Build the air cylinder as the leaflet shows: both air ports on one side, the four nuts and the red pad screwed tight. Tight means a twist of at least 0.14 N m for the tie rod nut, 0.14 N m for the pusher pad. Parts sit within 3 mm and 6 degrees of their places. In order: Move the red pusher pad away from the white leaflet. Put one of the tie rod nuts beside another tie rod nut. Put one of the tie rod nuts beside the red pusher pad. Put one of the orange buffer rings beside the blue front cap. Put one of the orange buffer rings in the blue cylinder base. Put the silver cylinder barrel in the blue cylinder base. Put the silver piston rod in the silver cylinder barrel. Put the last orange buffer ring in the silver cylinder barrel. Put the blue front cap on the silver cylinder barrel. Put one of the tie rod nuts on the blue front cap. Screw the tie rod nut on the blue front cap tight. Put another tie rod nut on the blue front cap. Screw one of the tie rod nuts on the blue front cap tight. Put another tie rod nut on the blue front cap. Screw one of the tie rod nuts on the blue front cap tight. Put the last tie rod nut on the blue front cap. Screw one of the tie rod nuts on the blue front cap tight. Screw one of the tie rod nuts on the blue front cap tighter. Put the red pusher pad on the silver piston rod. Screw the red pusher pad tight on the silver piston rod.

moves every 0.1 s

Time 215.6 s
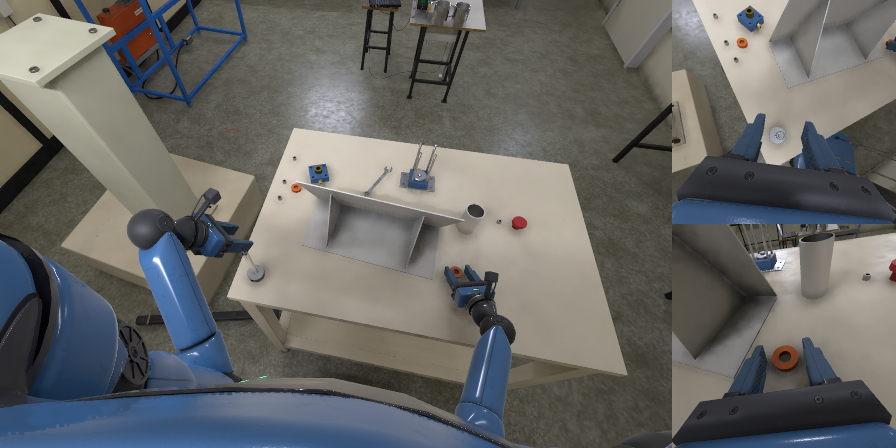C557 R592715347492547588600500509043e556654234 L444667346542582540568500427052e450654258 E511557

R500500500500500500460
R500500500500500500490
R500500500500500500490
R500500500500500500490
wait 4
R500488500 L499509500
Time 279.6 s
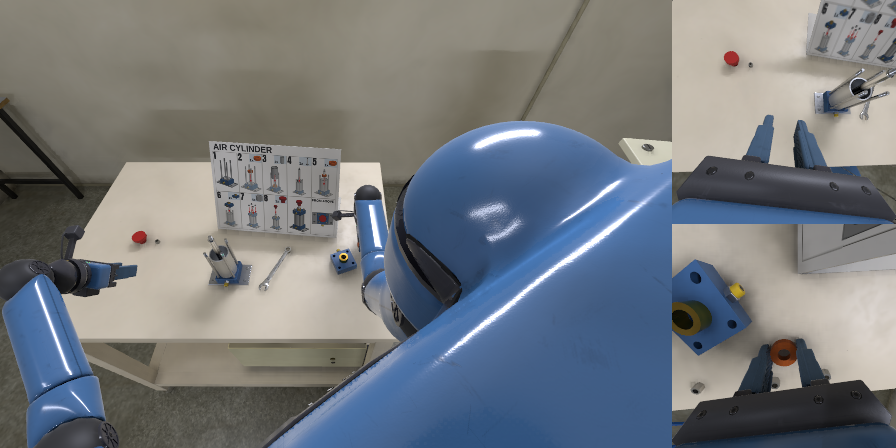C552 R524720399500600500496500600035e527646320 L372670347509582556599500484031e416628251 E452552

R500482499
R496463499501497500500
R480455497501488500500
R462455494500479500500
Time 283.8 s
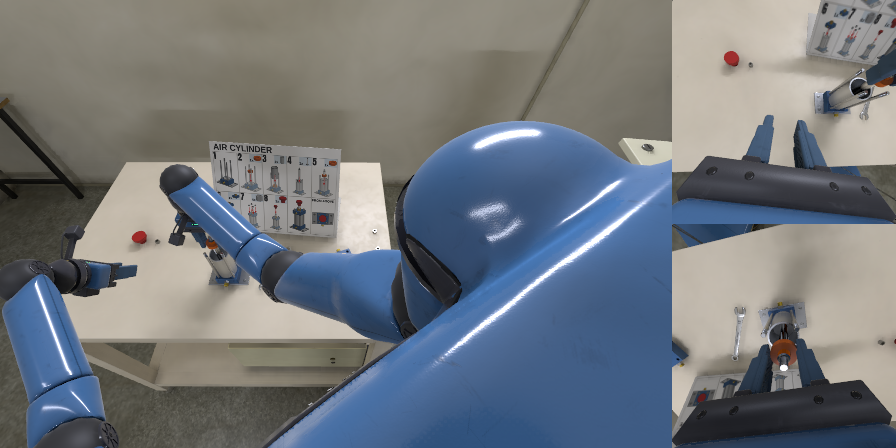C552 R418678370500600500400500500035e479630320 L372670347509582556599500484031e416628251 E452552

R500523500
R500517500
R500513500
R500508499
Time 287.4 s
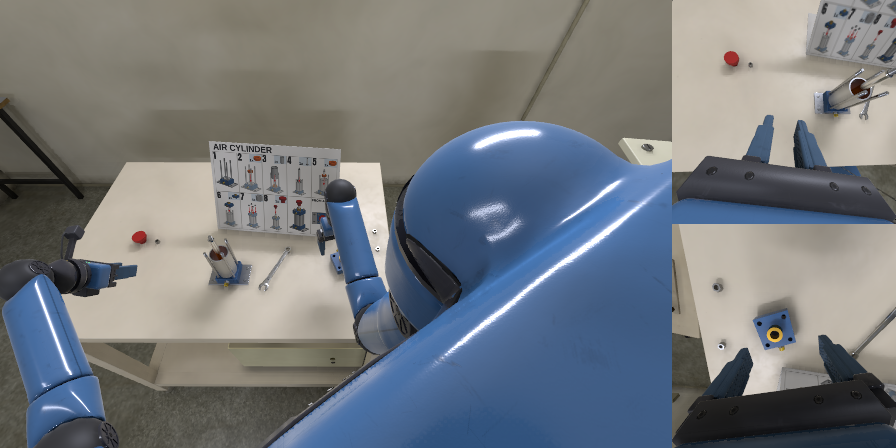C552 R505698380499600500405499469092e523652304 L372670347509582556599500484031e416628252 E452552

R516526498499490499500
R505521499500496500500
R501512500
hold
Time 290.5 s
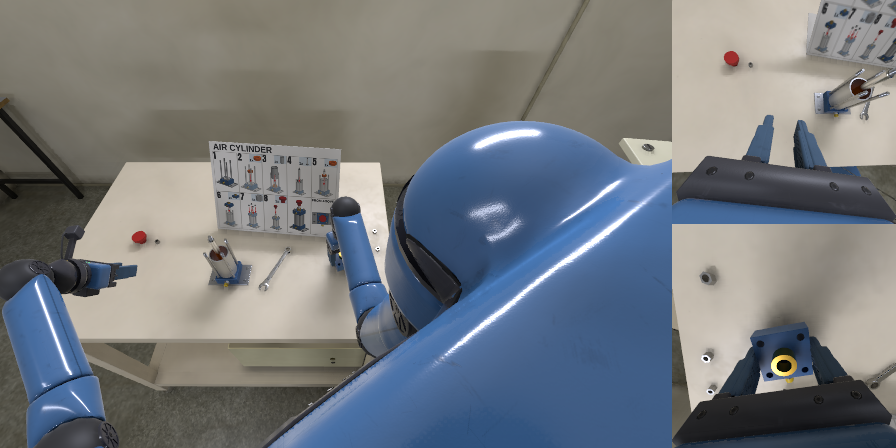C552 R507712380499600500408499461066e524653302 L372670347509582556599500484031e416628251 E452552

R465457502501465500500
R454458501501461500500
R447461501501463500500
R443465500501465500500
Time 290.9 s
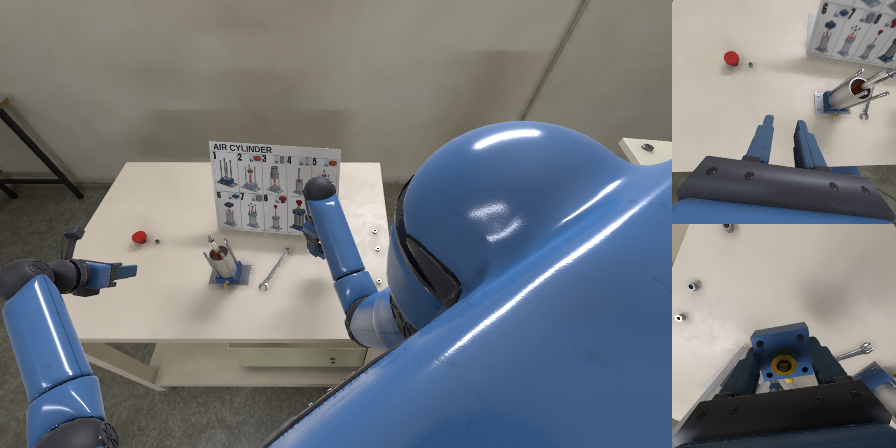C552 R488692381500600501443501418066e517651308 L372670347509582556599500484031e416628251 E452552

R442467500502466501500
R443468500502464501500
R444468500502462500500
R444467501502461500500
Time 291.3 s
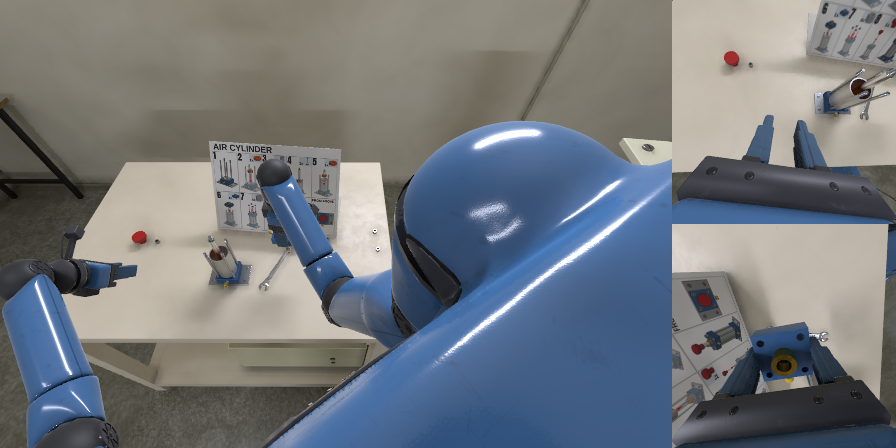C552 R463678381498600504496503400066e505645315 L372670347509582556599500484031e416628251 E452552

R444465502503460501500
R445464501505463502500
R446465499505465502500
R449470494504462500500
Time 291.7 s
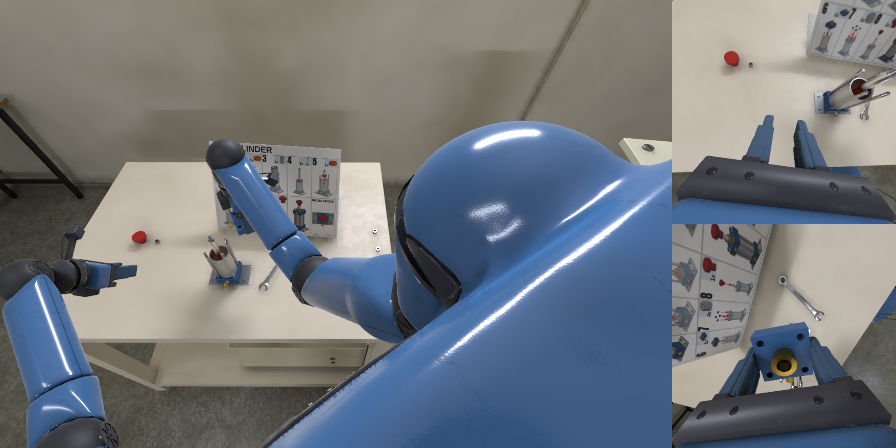C552 R441665381495600507545508411066e491636322 L372670347509582556599500484031e416628251 E452552

R453477489503457498500
R461484485501455497500
R469490484500456496500
R481500484498459495500
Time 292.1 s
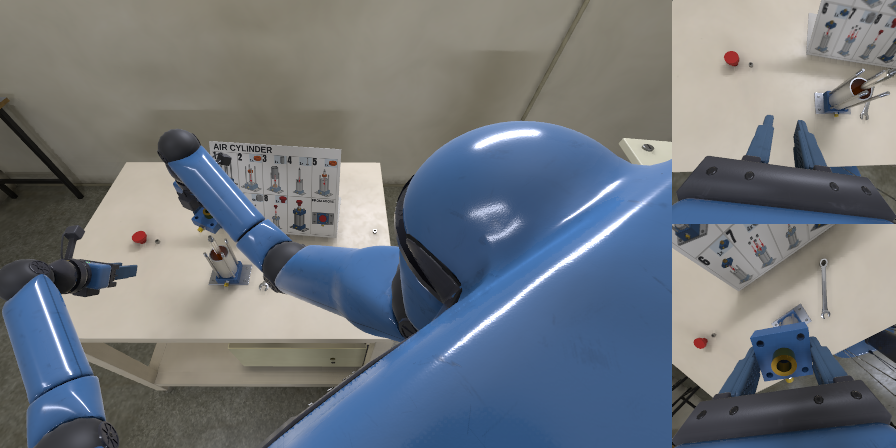C552 R420656376495600505594507466066e479627324 L372670347509582556599500484031e416628251 E452552

R491509485497465495500
R498513490498479496500
R502513495499492498500
R503508497
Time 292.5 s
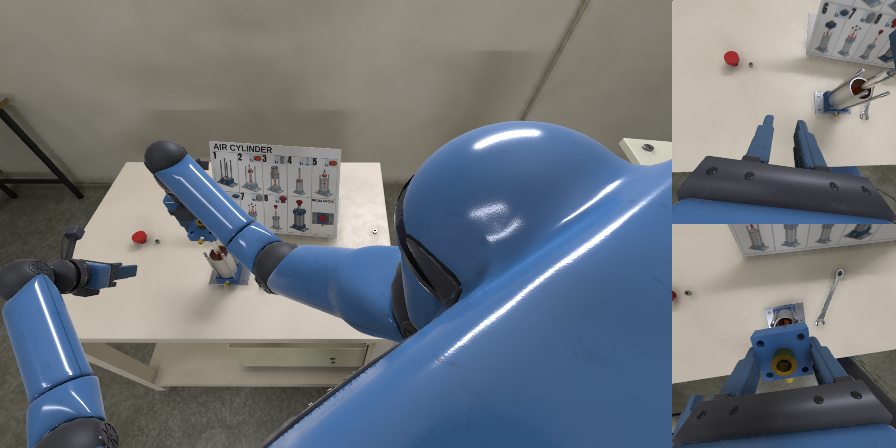C552 R418662371500600501600500501066e477626322 L372670347509582556599500484031e416628251 E452552

R502503498
hold
hold
R500498500
hold
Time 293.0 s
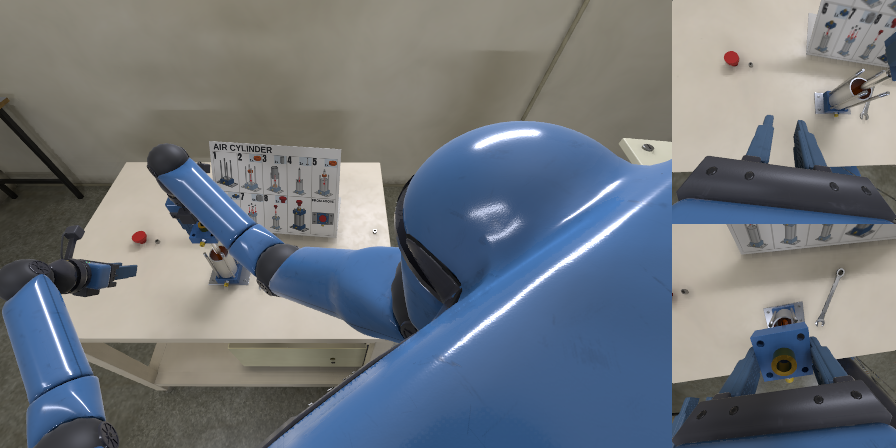C552 R418663371500600500600500500066e477627322 L372670347509582556599500484031e416628251 E452552

hold
R501499498
R502501496
R502508497
R501515499
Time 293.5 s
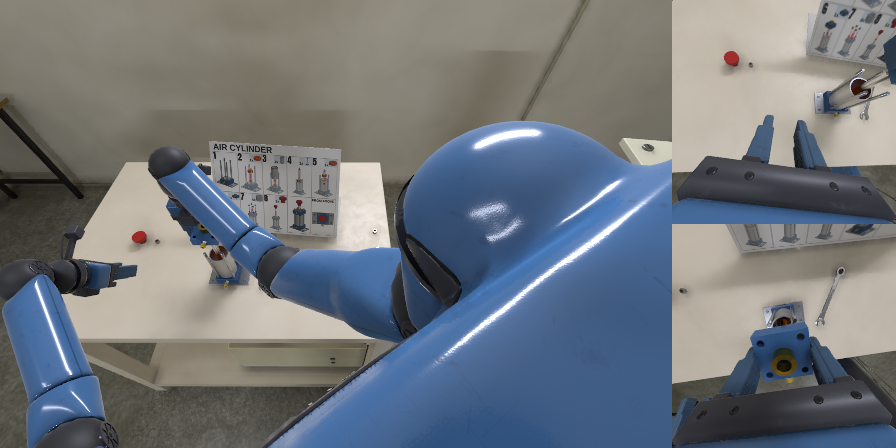C552 R418665370500600501600500500066e478628321 L372670347509582556599500484031e416628251 E452552

R500516500
R500511500
R500505499
R500501499500500500500
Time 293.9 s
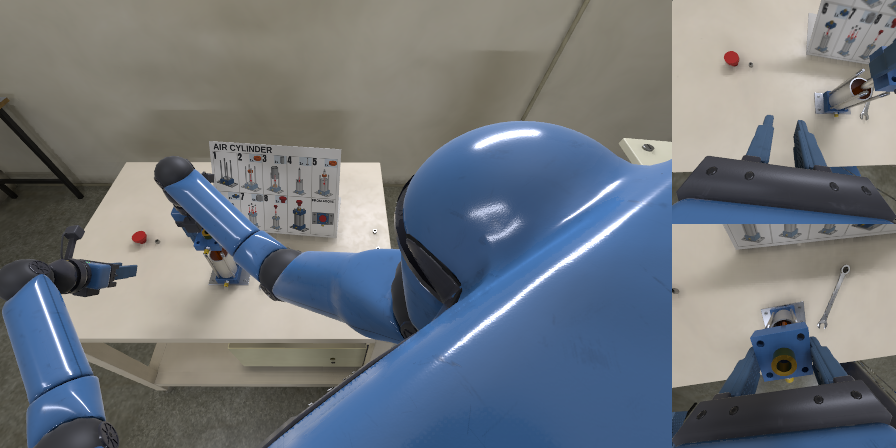C552 R418671370500600500600500500066e479629320 L372670347509582556599500484031e416628251 E452552

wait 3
R501498500
hold
R501498500
hold
hold
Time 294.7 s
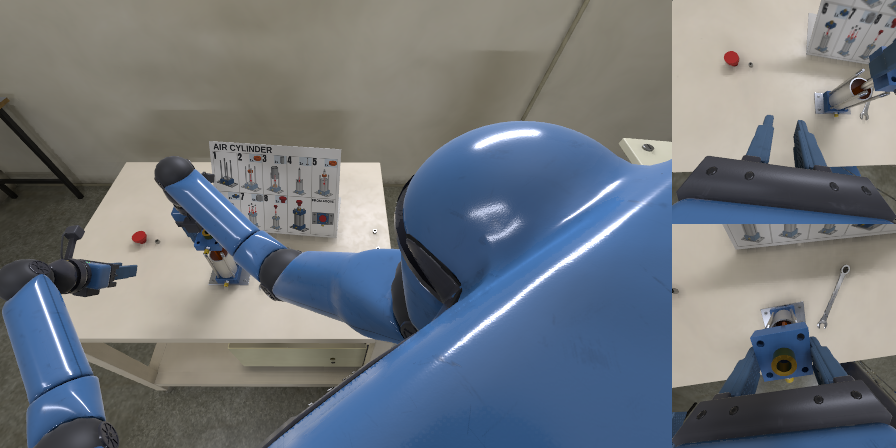C552 R418671370500600500600500500066e479629320 L372670347509582556599500484031e416628251 E452552

R501509499
R501520499
R501519499
R500512500
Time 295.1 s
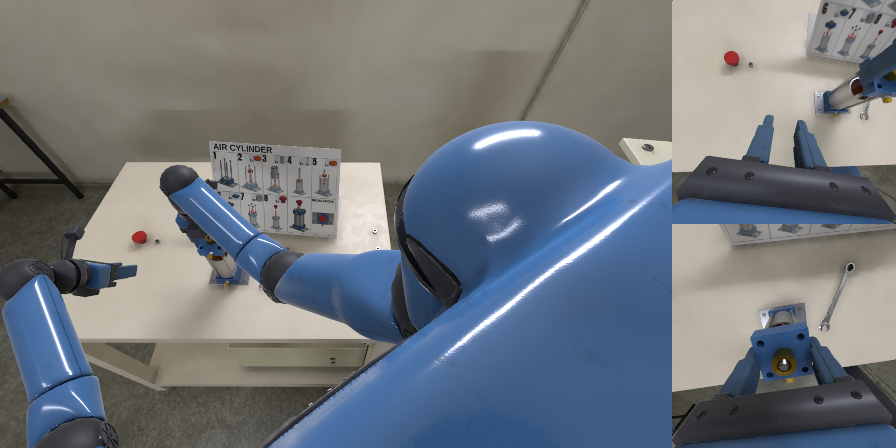C552 R419676370500600500600500500066e480630320 L372670347509582556599500484031e416628251 E452552

hold
R501500500
R501499500
hold
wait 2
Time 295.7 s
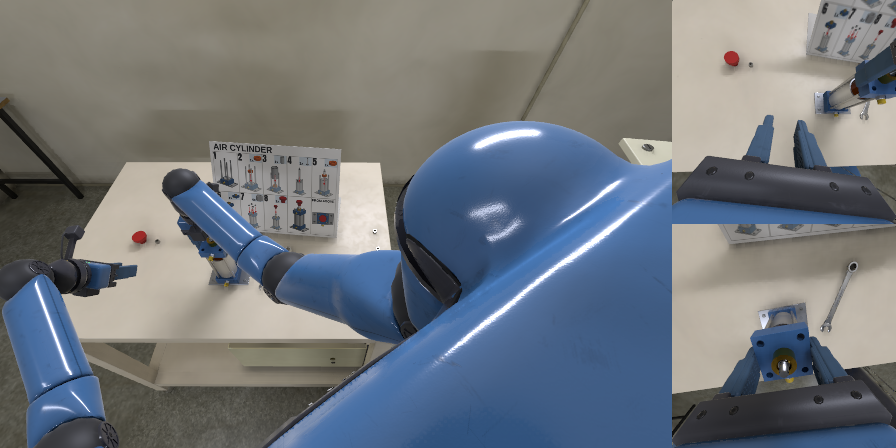C552 R418679370500600500600500500066e480630320 L372670347509582556599500484031e416628251 E452552

R500508500
R500517500
R501517499
R501511499
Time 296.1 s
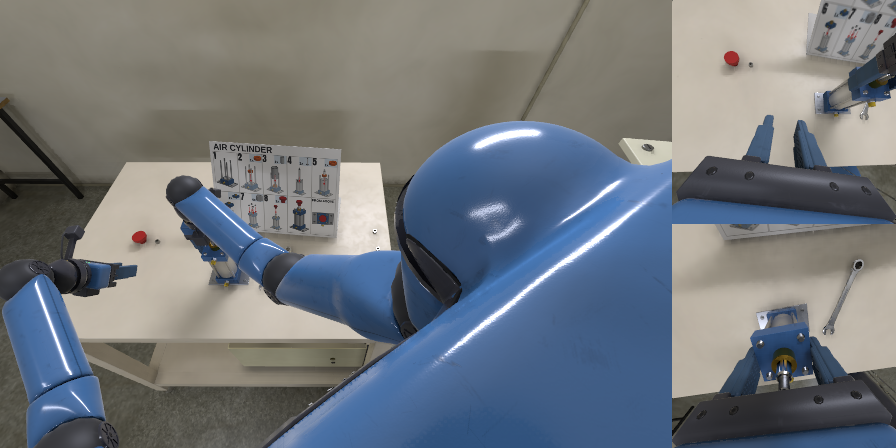C552 R418685370500600500600500500066e480631319 L372670347509582556599500484031e416628251 E452552

R500505500
hold
hold
hold
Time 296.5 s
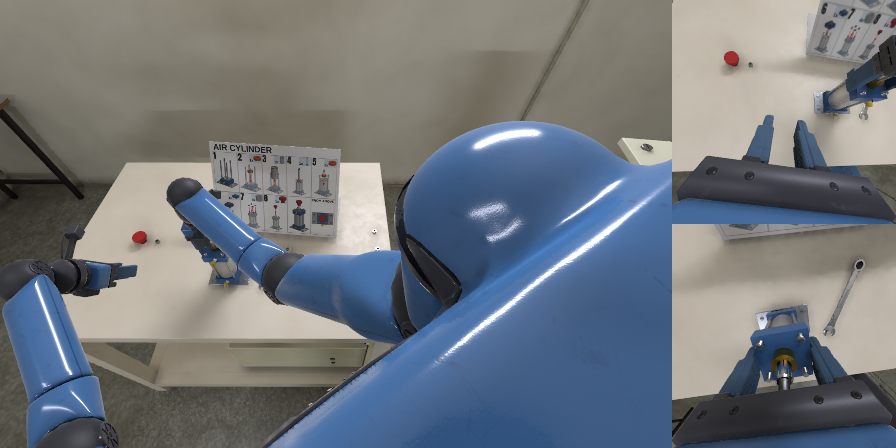C552 R418685371500600501600500500066e479631320 L372670347509582557599500484031e415628252 E452552

R500500500
R500498500
R501497500
hold
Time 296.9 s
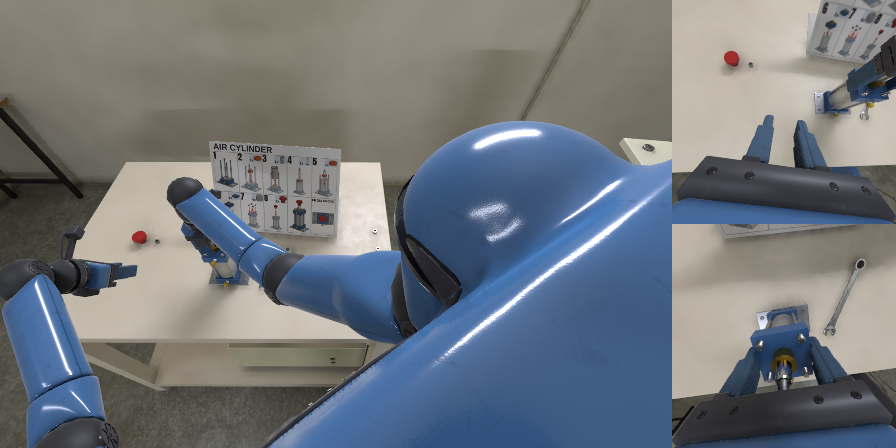C552 R418685370500600500600500500066e480631319 L372671347509582556599500484031e416628251 E452552

hold
hold
hold
hold
R500499499
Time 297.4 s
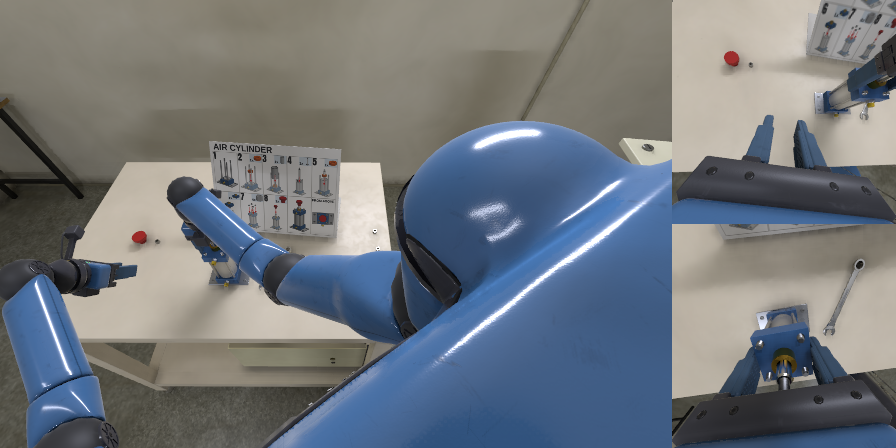C552 R419685370500600500600500500066e480631319 L372670347509582556599500484031e416628251 E452552

hold
R500502499
R500504499
hold
